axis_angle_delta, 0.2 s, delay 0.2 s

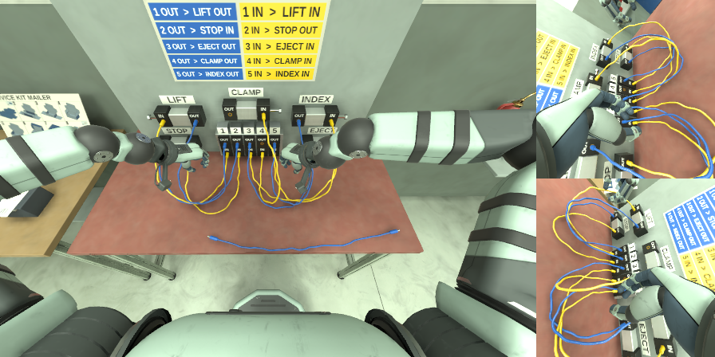R 500 -69 1083, 19 -10 -98, 72 69 7, 21, tips 13 22 105, 20 56 106, 5 56 105, -8 33 55. L 513 223 1070, 21 8 -98, -61 79 -6, 21, tips 12 -22 104, 20 -56 105, 6 -56 105, -8 -34 55. Base. Head 0 54. Camera 128 2 1546, 58 0 -81, 0 -100 0

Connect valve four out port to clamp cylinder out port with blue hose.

right position: 0.0 -0.3 0.0; rotation: 0.99 -0.11 -0.03 0.2; gripper: 2.1; thumb: 0.0 0.0 0.0; index: 0.0 0.0 0.0; middle: 0.0 0.0 0.0; ring: 0.0 0.0 0.0
left position: 0.0 -0.3 0.1; rotation: 0.97 -0.24 0.01 0.2; gripper: 2.1; thumb: 0.0 0.0 0.0; index: 0.1 -0.1 0.0; middle: 0.0 0.0 0.0; ring: 0.0 0.0 0.0
base: -5.9 -7.8 0.1
